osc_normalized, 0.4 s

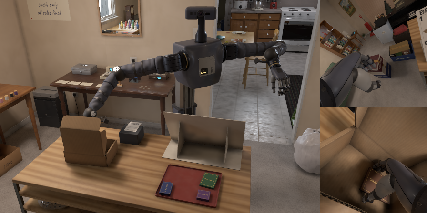R 86 -789 18, 1 -1 -100, 74 -67 1, 90, tips 16 -6 125, 21 100 125, 4 99 126, -12 102 121, -27 98 106. L 499 195 306, 14 -4 -99, -94 31 -14, 41, tips 15 -19 124, 21 -75 125, 4 -75 125, -12 -76 122, -28 -77 109. Base. Camera 1455 -1109 945, -78 45 -43, 51 86 -3

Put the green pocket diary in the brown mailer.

[-0.001, -0.002, 0.093, 0.000, 0.000, 0.000, -0.88, 0.000, 0.000, 0.000, 0.000, 0.000, 0.000, 0.000, 0.000, 0.000, 0.000, 0.000, 0.000, 0.000, 0.000, 0.000, 0.000, 0.000, 0.000, 0.000, 0.000, 0.000, 0.14, 0.000, 0.000, 0.000, 0.000, 0.000, 0.000, 0.000, 0.000, 0.000, 0.000, 0.000, 0.000, 0.000, 0.000, 0.000, 0.000, 0.000, 0.000]
